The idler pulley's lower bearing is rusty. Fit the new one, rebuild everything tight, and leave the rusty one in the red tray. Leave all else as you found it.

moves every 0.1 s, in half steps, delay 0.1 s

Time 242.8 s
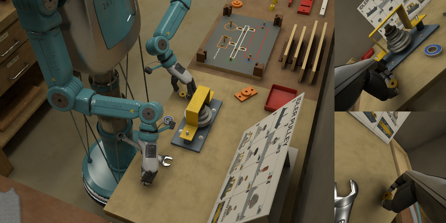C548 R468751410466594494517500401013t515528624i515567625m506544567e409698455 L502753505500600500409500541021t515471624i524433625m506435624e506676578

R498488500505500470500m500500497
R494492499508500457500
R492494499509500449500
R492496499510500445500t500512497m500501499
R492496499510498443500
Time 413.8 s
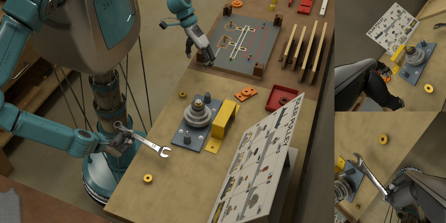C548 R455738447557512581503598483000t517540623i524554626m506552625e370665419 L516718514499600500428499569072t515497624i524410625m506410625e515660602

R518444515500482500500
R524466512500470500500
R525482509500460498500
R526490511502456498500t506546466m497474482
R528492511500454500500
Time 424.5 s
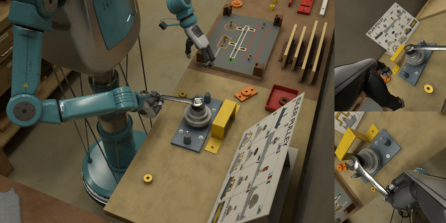C548 R480731480540520590509596475000t517540623i524554626m506552625e389681426 L516718514499600501428499569072t515497624i524410625m506410625e515660602

R506498499502484498500
R506498491500480500500
R504498487500482500500
R504500489500488500500
hold
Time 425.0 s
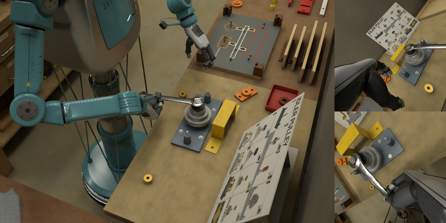C548 R480730478529519594512597477000t517540623i524554626m506552626e393680423 L517718514499600500428499569072t515497624i524410625m506410625e515660603

hold
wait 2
R500498498
R496496499
R492496501
R489498502
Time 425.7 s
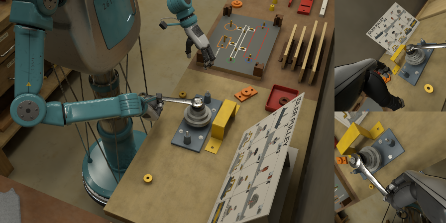C548 R479730478527519594513596477000t517540623i524555626m506552626e393680423 L517718514499600500428499569072t515497624i524410625m506410625e515660602

R488498500
R488496500
hold
R496500499
R498500500
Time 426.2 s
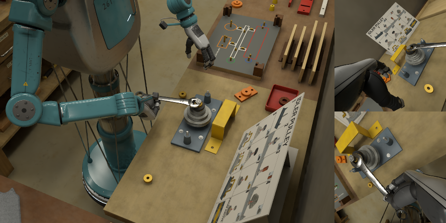C548 R477729478527519594513597477000t517540623i524555626m506552626e391679422 L517718514499600500428499569072t515497624i524410625m506410625e515660602

hold
hold
R486500499
R472500497
R464500487500504500500
R462498473500510502500
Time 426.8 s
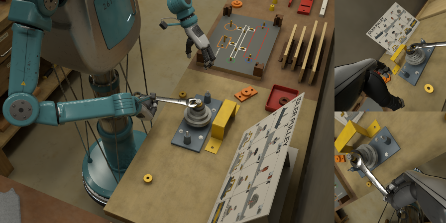C548 R474730477527519594513597477000t517540623i524555626m506552626e388677421 L517718514499600500428499569072t515497624i524410625m506410625e515660602

R458496450500516502500
R455496433499522504500
R455496425501526504500
R453498422501528504500
R453506424499528506500t505546465i492469482
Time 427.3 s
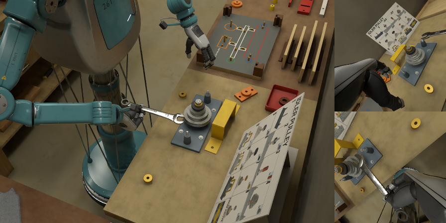C548 R463729463541520589506597476000t518540623i524555626m506551625e376665415 L517718514499600500428499569072t515497624i524410625m506410625e515660602

R458514431499526506500
R473530448499518504500
R490546468
R501558484
R507562493
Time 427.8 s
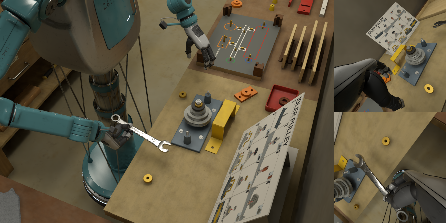C548 R455735447556522580497597475000t518541622i524555626m506551625e370657413 L516718514499600500428499569072t515497624i524410625m506410625e515660602

R508556499
R506544503
R504524503
R502508500
hold
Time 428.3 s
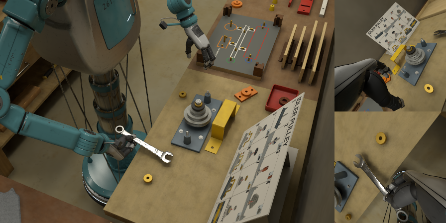C548 R456748447556522580497597475000t518541622i524555626m506551625e372668420 L517718514499600500428499569072t515497624i524410625m506410625e515660602

hold
hold
R498506500495502495500
R496514499490504490500t504546466m497475481
R496516501486504487500
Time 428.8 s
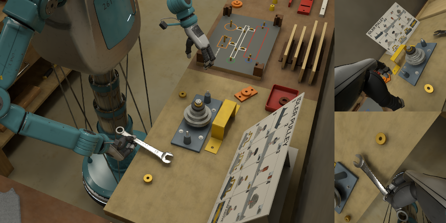C548 R456749447557523579499596473000t518541622i524555626m506551625e372668420 L517718514499600500428499569072t515497624i524410625m506410625e515660602

R496514501488504488500
R498508502494504491500
hold
R500500498498500500500
hold
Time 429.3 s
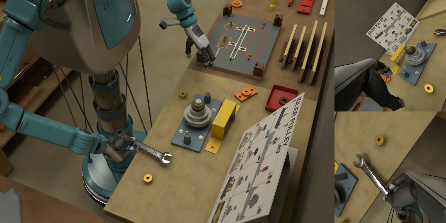C548 R456751447561524576505594466000t518541622i524555626m506551625e369670423 L516718514499600500428499569072t515497624i524410625m506410625e515660602

R500498500
hold
hold
hold
R500510500502500500500
R500520500
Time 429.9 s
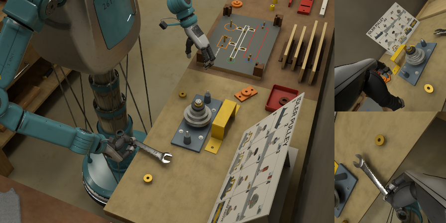C548 R456751447560524576505594466000t518541623i524555626m506551625e370669422 L517718514499600500428499569072t515497624i524410625m506410625e515660602

R500520500
R500516500
R500510500
hold
Rt503546466
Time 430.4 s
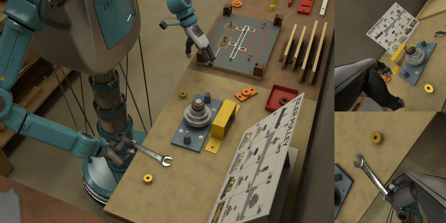C548 R456756447560524576504594467000t518541622i524555626m506551625e371673425 L517718514499600500428499569072t515497624i524410625m506410625e515660602

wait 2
Rt500526487i496483493m498486492
Rt501500500i500499500m500499500
Rt500499500i500501500m499501500
Rt499499500i500501500
Rt499499499i500501499m499501499
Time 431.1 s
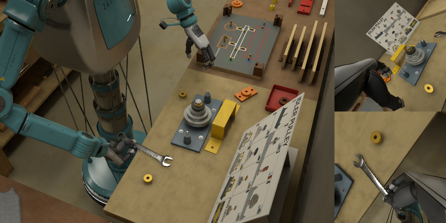C548 R456756447560524576505594467002t519538623i524557627m507553626e371673425 L517718514499600500428499569072t515497624i524410625m506410625e515660602

Rt499498499i500502499m500502499
Rt498491500i500508499m500511499
Rt498487502i500513499m500517499
Rt498491502i499509499m500512500
Ri500503500m500505500
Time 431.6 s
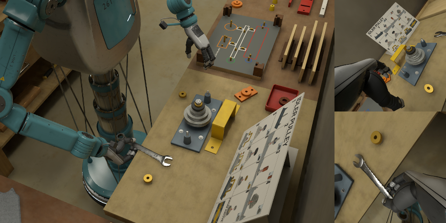C548 R456756447560524576505594467020t517530623i524565626m506564625e371673425 L517718514499600500428499569072t515497624i524410625m506410625e515660602

Ri500499500m500499500
hold
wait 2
R486494487 L507502481500496500500t500495500i500505500m500505500
R470488474500498500500 L518504458500492500500
R465476469496494499500 L529506432500486500500t500495500i500505500m500505500
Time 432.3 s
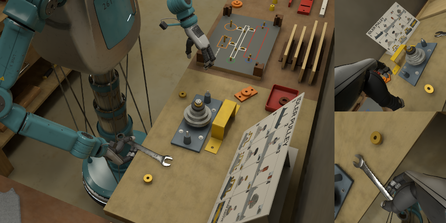C548 R455755446560524576505594467028t516526624i524568625m506568625e370672425 L517718513499600500427499568070t515496624i524411626m506411625e516661601

R471462470491488496500 L536508415500482500500t500497500i500501500m500502500
R479432480479478492500 L537510405500480500500t501486499i499506500m500506499
R489408492469466490500 L540510402500480498500t500497500i500502500m500502500e493506393
R510408502459454489500 L543508398498482498500t500486499i499508499m500507499e487498390
R530422505452446485500 L545508398498482498500t499506501i500499500m501498501e479496391
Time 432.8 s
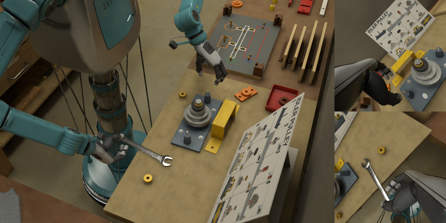C548 R448741440549533581515588455027t516526624i524568625m506568625e366655415 L526721491499600501417498556051t516484624i523418626m506418625e515664577

R540444505448440483500 L541512406498480498500t500506500e470496395
R542462504446438482500 L533514417498482498500
R546472502444438482500 L524514435498486498500m500499500
R550476503444438484500 L516514454498490498500
R552478503444438484500 L511510475
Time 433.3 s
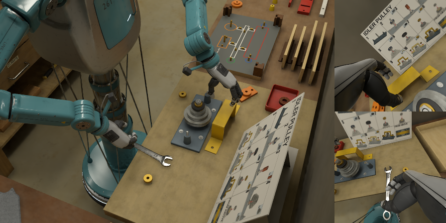C548 R456729441513567573556555439027t516526624i524568625m506568625e372648409 L536724468499600501409499542057t515489624i524417626m507417626e508663551

R552476503444438482500
R558472502444438482500
R567470502444440484500 L500500502500500500500
R571468501446442484500
R571470501452448485500
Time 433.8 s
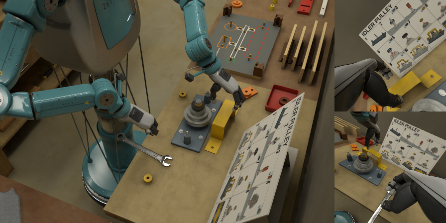C548 R470723440495595531592516463027t516526624i524568625m506568625e382660410 L537725465500600500409500540057t515490624i524417626m507417626e505662547

R557476502464458487500
R540484501475470491500
R520492500487486496500
hold
hold
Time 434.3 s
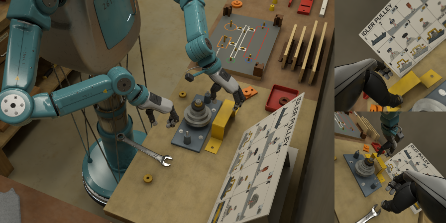C548 R484718439499600500600501493027t516526624i524568625m506568625e392666411 L537725465500600500408500540057t515490624i524417626m507417626e505662547

R500500500500500500500
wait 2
L502518500500506500500
L502534500500510500500
L498546500500508500500
L498548500
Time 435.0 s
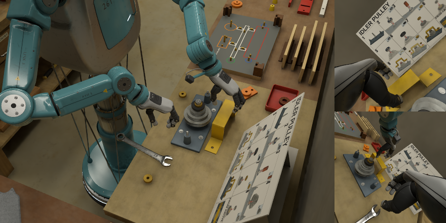C548 R484718439499600500600501493027t516526624i524568625m506568625e393666411 L537729465500600500410499544057t515490624i524417626m507417626e505664547

L498542500
L498530500
L500516500
hold
hold
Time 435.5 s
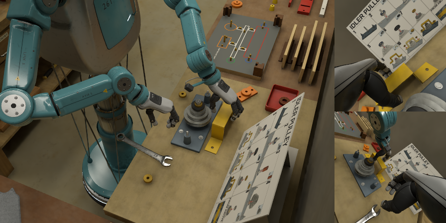C548 R484718439499600500600501493027t516526624i524568625m506568625e393666411 L537738465500600500411499545057t515490624i524417626m507417626e500667544

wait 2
Lt500494500i500505500m500506500
Lt500488500i500511500m500512500
Lt500488500i500512500m500512500
Lt500489500i500511500
Lt500498500i500500499m500506500
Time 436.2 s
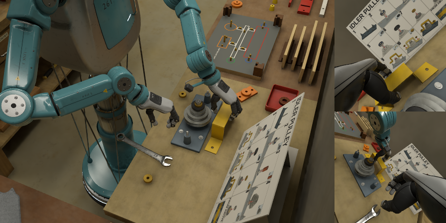C548 R484718439499600500600501493027t516526624i524568625m506568625e393666411 L537738465500600500411500545038t515480624i524426626m507427626e500667544

Lt500502500i500501500m500501500
L500500500t500499499i500503499m500502499
Lt500494499i500506500m500503499
Lt500492499i500506499m500503499
Lt500492499i499506499m500503499
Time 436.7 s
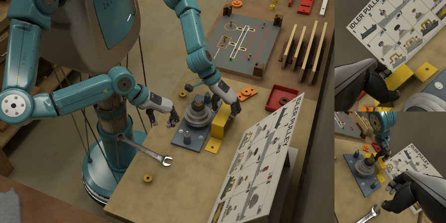C548 R484718439499600500600501493027t516526624i524568625m506568625e393666411 L537738465500600500411499545031t515477624i524430625m507432625e500667544

Lt501492499i499507499m500503499
hold
Lm500502500
Lt501493499i499506499
hold
L500498498
hold
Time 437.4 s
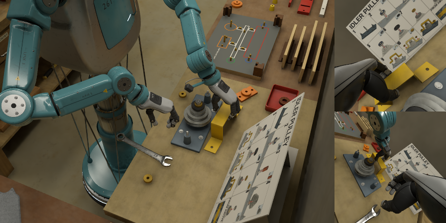C548 R484718439499600500600501493027t516526624i524568625m506568625e393666411 L537738465500600500411499545026t515475624i524432625m507436624e500667544

hold
hold
L500488500
L500474500
L500462502
L499452504500498500500e526482515
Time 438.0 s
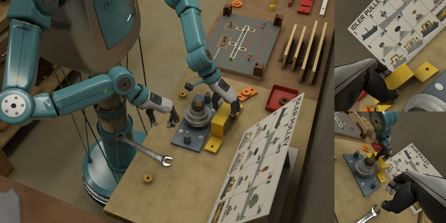C548 R484718439499600500600501493027t516526624i524568625m506568625e393666411 L537736465500600500411500545026t515475624i524432625m507436624e501666545

L500442500500496500500
L499436496500494500500
L493432495500494500500e524464500
L484438499500494500500t502492499e526462503
L463460503e513486504
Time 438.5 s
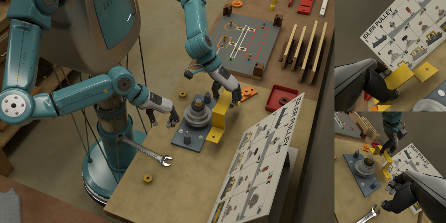C548 R484718439499600500600501493027t516526624i524568625m506568625e392666411 L536721464500600500409500542026t515475624i524432625m507436624e507660547

L440482505e499512508
L433494512t502493498
L437496521t501495499i500505499m499500500
L440502526t501496499i500504499m500499500
L445504523t501494499i500505499
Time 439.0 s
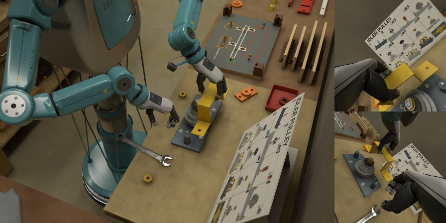C548 R484718439499600500600501493027t516526624i524568625m506568625e393666411 L522715467500600500408500540026t516475624i524432625m506436624e509661550

L463512516t501492498i499506499m500501499
L482516507
L495514503t501491498i499507499m500503500
hold
hold
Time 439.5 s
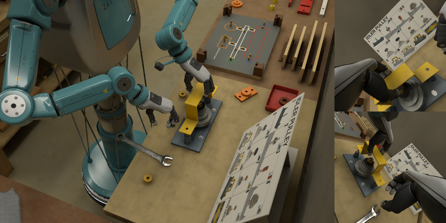C548 R484718439499600500600501493027t516526624i524568625m506568625e393666411 L514718470500600500408500540025t516475624i524432626m506437624e507665553

Lm500501500
Lt501493499i499506499
Lt501494499m500500499
Lt501495499i499505499m500499500
Lt501496499
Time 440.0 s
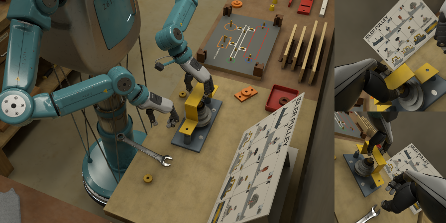C548 R484718439499600500600501493027t516526624i524568625m506568625e393666411 L514718471500600500408500540025t515475624i524433626m506437624e507665553

L500500500500500502500i499504499
L502504502501496508500t502493499i499505499m500501500
L503510505501490514500t502490498m500502499
Li499506498
L500502500
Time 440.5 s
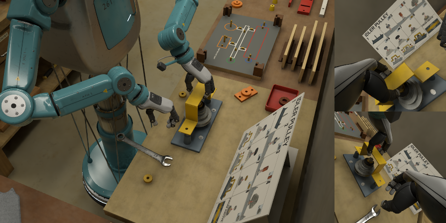C548 R484718439499600500600501493027t516526624i524568625m506568625e393666411 L514719471494600500407495537026t516475624i524433626m506437624e507665553

hold
hold
hold
hold
hold
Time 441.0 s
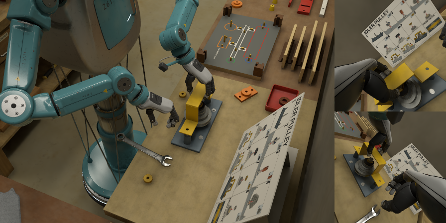C548 R484718439499600500600501493027t516526624i524568625m506568625e393666411 L514720471493600500407493536024t516475624i524433625m507437624e507666553

L500500502
hold
hold
hold
L500500500504500503500
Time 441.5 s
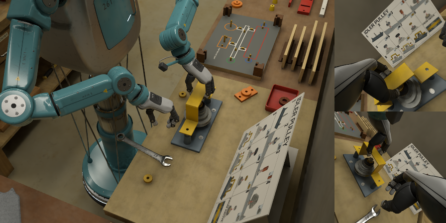C548 R484718439499600500600501493027t516526624i524568625m506568625e393666411 L514720471493600500407493536024t516475624i524433625m507437624e507666553

L500502500506498503500
Le502490490
L500498500502500500500
hold
hold
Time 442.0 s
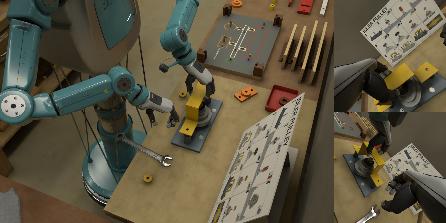C548 R484718439499600500600501493027t516526624i524568625m506568625e393666411 L514720471492600503407491535024t516475624i524433625m507437624e507664551

hold
L500500498
L500502498
L498504498
L498506500t500491498i500506499
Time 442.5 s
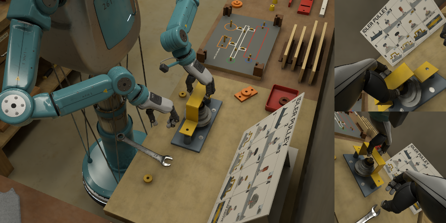C548 R484718439499600500600501493027t516526624i524568625m506568625e393666411 L514720471492600503407491535024t516475624i524433625m507437624e507664551

L498506500
L500504500
L500504500
L502504500
L502504500
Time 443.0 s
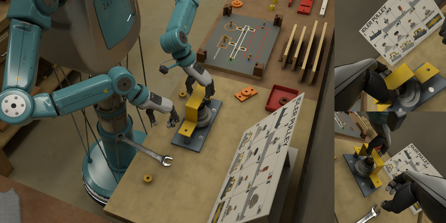C548 R484718439499600500600501493027t516526624i524568625m506568625e393666411 L514722471492600503407491535024t515474624i524433625m507437624e507665551

L502504500
L500504502
L500506502
Lt502494499i499506499
hold
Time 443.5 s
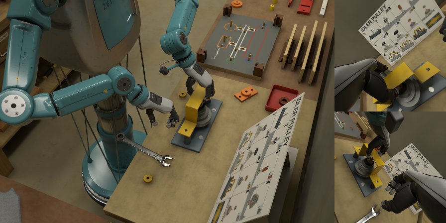C548 R484718439499600500600501493027t516526624i524568625m506568625e393666411 L514723471492600503407491535020t515472623i524434625m506438624e506665551

L500500500
Lt501497500i499503500
Lt500499500m500499501
Lt500500501i499502500
Lm500499501
Lt500499500m500499500
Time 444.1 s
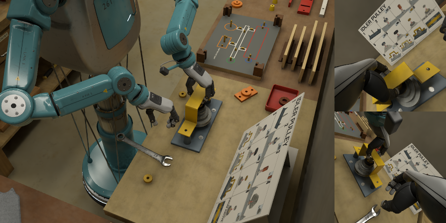C548 R484718439499600500600501493027t516526624i524568625m506568625e393666411 L514723471492600503407491535022t516473624i524435625m507437624e506665551

Lt501499500i500501500
L500498500
L500490500
L500488500t500499500m500499501
L500492500t500499500
hold
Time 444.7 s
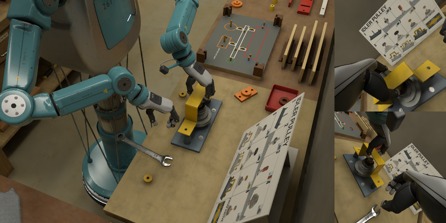C548 R484718439499600500600501493027t516526624i524568625m506568625e393666411 L514722471492600503407491535024t516475625i524435626m507436625e507665551

hold
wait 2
L500500500500498498500
L498500498505494497500
L498502498507494495500i500501500
L500504498
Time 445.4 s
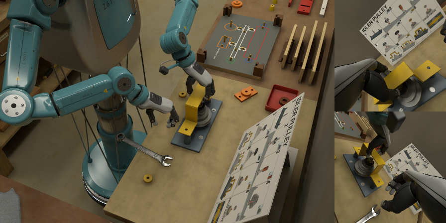C548 R484718439499600500600501493027t516526624i524568625m506568625e393666411 L514722471493600504406491534025t516475625i524435626m507435625e506665550

L500504498
R500500502 L500504500
L500504500
L500504500
L500504500
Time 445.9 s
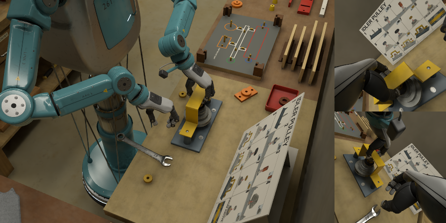C548 R484718439499600500600501493027t516526624i524568625m506568625e392666411 L514723471494600506406492532025t516475625i524434626m507435625e505665549

L500504500
L500504500
L500504500
hold
hold
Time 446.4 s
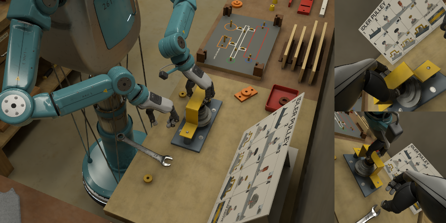C548 R484718439499600500600501493027t516526624i524568625m506568625e392666411 L514725471494600506406492532025t516475625i524434626m507435625e504666549

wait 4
L500502500t500499500i500501500
L498504500t500499500i500501500
L498504500t500501500i500499500m500499500
L500502500t500502500i500498500m500498500
Lt500503500i500497500m500497500
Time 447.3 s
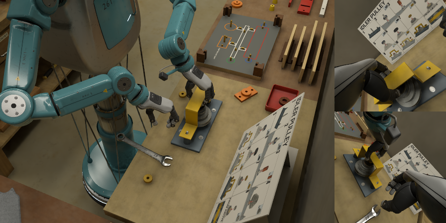C548 R484718439499600500600501493027t516526624i524568625m506568625e392666411 L514726471494600506406492532028t516476625i524433626m507435625e504666549

Lt500502500i500498500m500496500
L500500500t500502500
hold
Lt501500500i499499499
Lt500499500i500500499
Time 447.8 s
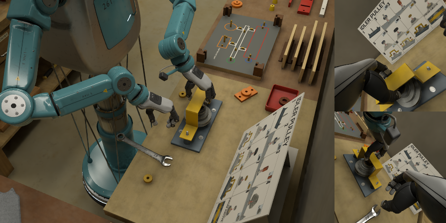C548 R484718439499600500600501493027t516526624i524568625m506568625e392666411 L514726471494600506406492532035t516480625i524429626m507431625e504666549

hold
Lt500499500
Lt500502500i500496500m500496500
Lt500507500i500491500m500491500
Lt500511500i500488500m500487500
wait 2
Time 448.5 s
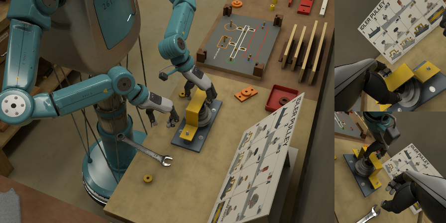C548 R484718439499600500600501493027t516526624i524568625m506568625e392666411 L514726471494600506406492532052t516487625i524419625m507420626e504666549

hold
hold
Lt499500499
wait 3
R495512485500504500500t500497500i500503500m500503500 L499474504t500497500i500503500m500503500
R488526467500510500500t500491500i500508500m500509500 L496452509t500494500i500505500m500505500
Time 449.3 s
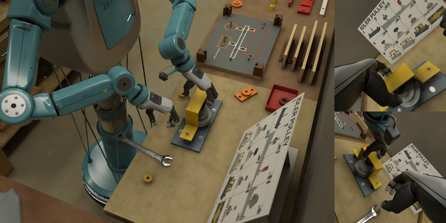C548 R484718439499600500600501493028t516526624i524568625m506568625e392666411 L514725471494600506406492532058t515489624i524417625m507417626e504666549

R478538451500518500500 L486450530498502500500i500505500m500505500
R470544440500522500500 L478464555t500499500i500501500m500501500e530496550
R465550433500524498500 L473482581498504498500t500496500i500502500m500503499e530506570
R466554429498524498500 L469504594497506495500t500499500i500502500m500502500e524516584
R467552433500524500500 L468538590496506497500t500498500m500502500e507528583
